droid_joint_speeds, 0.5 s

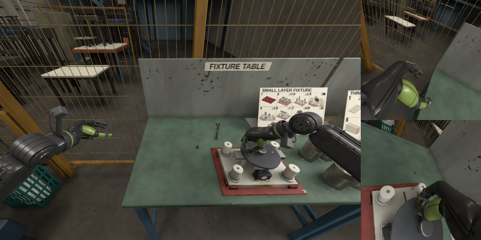R joints 50 65 -42 101 88 -69 -21, 488 -304 141, 0 -1 -100, 69 73 -1, 4, tips 15 39 123, 24 57 125, 6 58 126, -10 40 61, -21 40 55. L joints 14 63 -4 125 42 -59 100, 516 303 234, 54 -61 -57, -74 -67 1, 63, tips 15 -8 124, 24 -86 126, 6 -86 125, -10 -40 66, -21 -39 59. Torso joints 440. Base. Camera 109 -1 584, 80 0 -60, 0 -100 0

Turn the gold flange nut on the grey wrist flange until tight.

[-0.02, -0.16, -0.06, 0.53, -1.37, -0.61, 2.40, 1.00, 0.000, 0.000, 0.000, -0.001, -0.002, -0.001, 0.000, 0.000, 0.000, 0.000, 0.002, -0.007, -0.001, 0.000, -0.005, 0.01, 0.00, -0.01, 0.00, 0.00, -0.01, 0.00, 0.34, 0.000, 0.000, 0.000, 0.000, 0.000, 0.000, 0.000, 0.000, 0.000, 0.000, 0.000, 0.000, 0.000, 0.000, 0.000, -0.002, 0.000, 0.000, 0.000]
